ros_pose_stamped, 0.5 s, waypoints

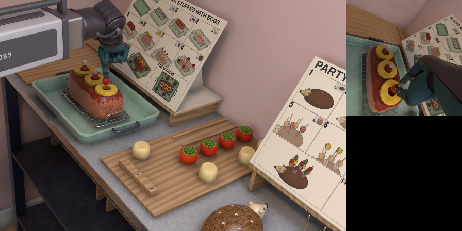R 592 231 156, 0 0 -100, 59 80 0, 0, tips 17 38 122, 17 59 122, 7 33 70, -8 28 64, -17 31 56. Base. Camera 82 -802 731, 51 69 -52, 84 -53 12
pose: {position: {x: 0.5922, y: 0.2307, z: 0.1562}, orientation: {x: -0.313, y: -0.950, z: 0.002, w: 0.001}}
gripper: {position: 0.0000}
thumb: {thumb_x: 0.0168, thumb_y: 0.0378, thumb_z: 0.1219}
index: {index_x: 0.0174, index_y: 0.0587, index_z: 0.1217}
middle: {middle_x: 0.0067, middle_y: 0.0325, middle_z: 0.0696}
ring: {ring_x: -0.0077, ring_y: 0.0285, ring_z: 0.0642}
little: {little_x: -0.0167, little_y: 0.0308, little_z: 0.0563}
base: {forward: 0.0000, left: 0.0000, turn_left: 0.000}

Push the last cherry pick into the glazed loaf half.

pose: {position: {x: 0.5930, y: 0.2296, z: 0.1536}, orientation: {x: -0.313, y: -0.950, z: 0.001, w: 0.001}}
thumb: {thumb_x: 0.0206, thumb_y: 0.0578, thumb_z: 0.1129}
index: {index_x: 0.0192, index_y: 0.0426, index_z: 0.1166}
middle: {middle_x: 0.0068, middle_y: 0.0327, middle_z: 0.0693}
ring: {ring_x: -0.0080, ring_y: 0.0286, ring_z: 0.0630}
little: {little_x: -0.0160, little_y: 0.0309, little_z: 0.0568}
base: {forward: 0.0000, left: -0.0002, turn_left: 0.000}
